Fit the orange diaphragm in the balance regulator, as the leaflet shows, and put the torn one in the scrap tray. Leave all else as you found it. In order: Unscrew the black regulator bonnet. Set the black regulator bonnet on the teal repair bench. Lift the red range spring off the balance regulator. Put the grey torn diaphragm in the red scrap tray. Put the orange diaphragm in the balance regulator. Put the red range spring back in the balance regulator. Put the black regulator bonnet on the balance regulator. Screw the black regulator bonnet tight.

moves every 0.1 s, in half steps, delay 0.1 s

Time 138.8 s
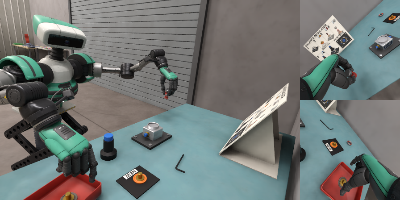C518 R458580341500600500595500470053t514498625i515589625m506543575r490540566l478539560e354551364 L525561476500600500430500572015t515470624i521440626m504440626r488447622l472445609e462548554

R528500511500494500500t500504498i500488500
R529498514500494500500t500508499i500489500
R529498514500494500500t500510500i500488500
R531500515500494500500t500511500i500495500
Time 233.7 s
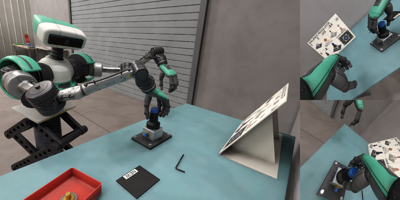C518 R507571422500600500571500571048t515515624i521578625m504578625r487579622l473581609e414550393 L525559487500600500430500572045t515483625i521424626m504424625r488424622l472421609e460548563

R501498498500466500500
R501498498500474500500
R498498499500480500500
hold
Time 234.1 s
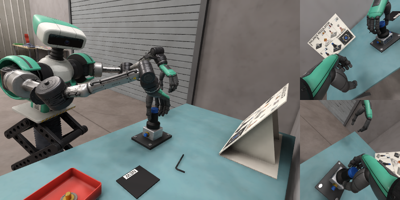C518 R507571421500600500551500586048t515515624i521578625m504578625r487579622l473581609e418547399 L525559487500600500430500572045t515483625i521424626m504424625r488424622l472421609e460548563

hold
Rt500501500i500499500r500499500
Rt500506500i500494500m500494500r500494500l500494500
Rt500512500i500488500m500489500r500488500l500489500
Rt500501500i500498500m500498500r500495500l500494500
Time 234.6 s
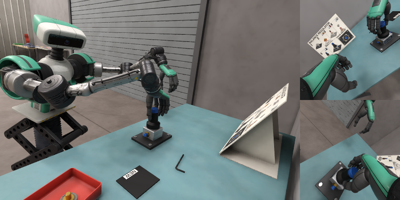C518 R507571421500600500547500588046t515516624i521576626m504577625r487577622l473580609e419546400 L525559487500600500430500572045t515483625i521424626m504424625r488424622l472421609e460548563

Rt500511498i500494499m500498499r500495500l500495500
Rt502523494i500489497m500495499r500497500l500496500
Rt503530491i499484496m501491498
Rt503531489i499483495m501492498
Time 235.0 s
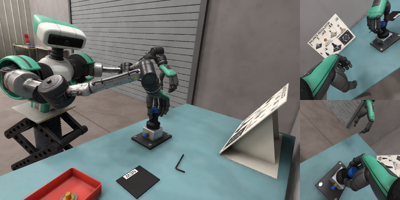C518 R507571421500600500547500588030t516525624i521569625m504571624r487568622l472571609e419546400 L525559487500600500430500572045t515483625i521424626m504424625r488424622l472421609e460548563

Rt503533487i499481494m501491497
R501500503498504499500t503534486i499480494
R501500503498512499500t503535485i499477493m500488496r500497500l500497500
R501500503500522500500e485506474
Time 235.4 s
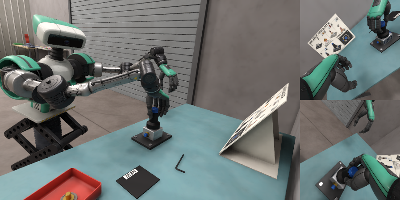C518 R506571421500600500548500588028t516527624i521569625m504570625r487567622l472569609e419547399 L524559487500600500430500572045t515483625i521424626m504424625r488424622l472421609e460548563

R501500503500530500500t503534486i500479493m500489497
R501500503500534500500t503531488i500481494m501490497
R501500503501536498500t502528490i499484495m501491497
R503500503501538498500t502524492i498486496m500492498
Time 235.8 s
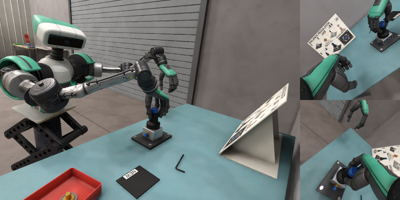C518 R506571421500600500565500576028t515527624i522569625m504570625r487564622l472566609e415549394 L524559487500600500430500572045t515483625i521424626m504424625r488424622l472421609e460549563

R503500503500538500500t502521494i499488497m500493498
R504500502500538500500t502519494m500494498
R502500501500538500500t502518495i500489497
R502500501500536500500
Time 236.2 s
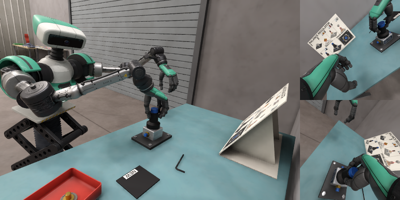C518 R507571422500600500581500558029t515526624i521569625m504570625r487564622l472566609e411550389 L524558487500600500430500572045t515483625i521424626m504424625r488424622l472421609e460549563

R502500501500536500500t503523493i499487497m500493498
R502500501500538500500t504528491i499485496m500492498
R502500501500538500500t505531489i498484495m500491497e494490493
R502502501500536500500i498483495
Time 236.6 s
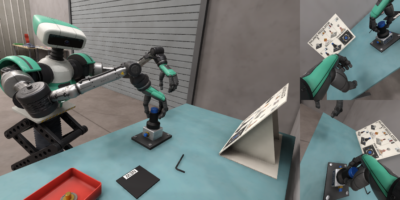C518 R507571422500600500595500530029t514525624i522568625m504570625r487564622l472566609e409550387 L524559487500600500430500572045t515483625i521424626m504424625r488424622l472421609e460549563

R502502501500536500500t505530489i499484495
R502500501500538500500t504529490
R502502501500538500500t504527491i500485496m501492498
R502502501500536500500t504526492
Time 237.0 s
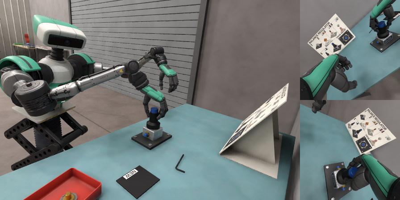C518 R507571422500600500600500503028t515526624i521568625m504570625r487564622l472566609e409548387 L524559487500600500430500572045t515483625i521424626m504424625r488424622l472421609e460549563

R502502501500536500500t504524492i499487496m501493498
R502502501499536502500t503521494i498488497m500493498
R502502501499536502500t503520494i499489497
R502502501497536501500
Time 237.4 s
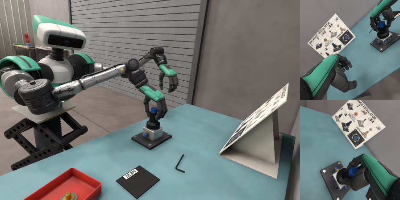C518 R507571422500600501597500476028t515526624i521569625m504570625r487564622l472566609e411547389 L524558487500600500430500572045t515483625i521424626m504424625r488424622l472421609e460549563

R502502501498538499500t504520494e516486519
R502502501500538500500t504522494i499487497
R502502501499536502500t504524492i499486496
R502502501499536502500t504525492m500492497
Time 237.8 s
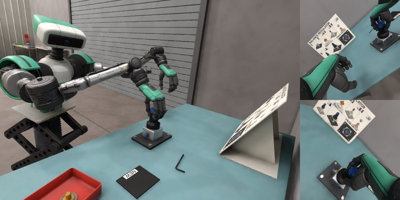C518 R508571422501600500586499450029t515526624i522569625m504570625r487564622l472566609e414545393 L524558487500600500430500572045t515483625i521424626m504424625r488424622l472421609e460548563

R500502500500536500500
R500502500500536500500
R500502500499538502500t505525492i499485496
R500502500499538502500t505526491
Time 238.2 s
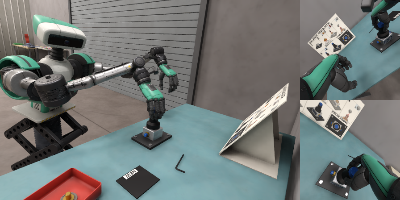C518 R508571422501600500570499428028t515526624i521569625m503570625r487564622l472566609e418544398 L525559487500600500430500572045t515483625i521424626m504424625r488424622l472421609e460548563

R500502500499536502500t504526491
R500502500500536500500
R500502500500536500500
R500502500500532500500
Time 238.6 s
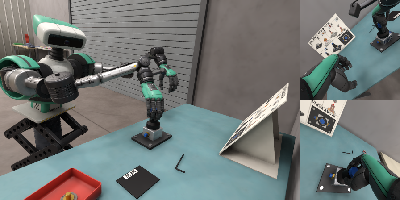C518 R508571422500600500547500412028t516526624i521569626m503570625r487564622l472566609e422543405 L525559487500600500430500572045t515483625i521424626m504424625r488424622l472421609e460548563

R500502500499524502500
R500502500499514502500t503524492
R500502500500506500500
hold
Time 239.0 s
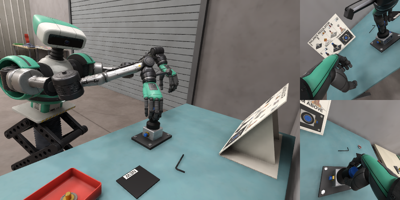C518 R508571422500600500530500405028t516527624i521569626m503570625r487564622l472566609e424542411 L525559487500600500430500572045t515483625i521424626m504424625r488424622l472421609e460548563

hold
Rt502517495i499489497m501494498
Rt501505499i500497499m500498499
Rt500499500i500501500m500501500r500501500l500501500
Rt500499500i500501500m500501500r500502500l500502500
Rt500499500i500502500m500502500r500503500l500503500
Rt500498500i500502500m500502500r500503500l500503500
Rt500493500i500506500m500506500r500508500l500508500
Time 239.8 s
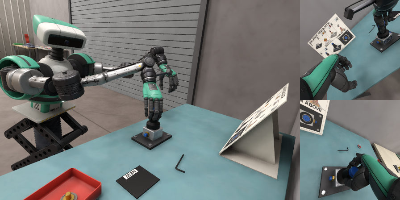C518 R508571422500600500529500404033t515524624i521571626m503572625r487565622l472568609e424542411 L525559487500600500430500572045t515483625i521424626m504424625r488424622l472421609e460548563

Rt500491500i500507500m500507500r500511500l500512500
Rm500504500r500511500
Rr500506500
R500498500500498500500m501499500
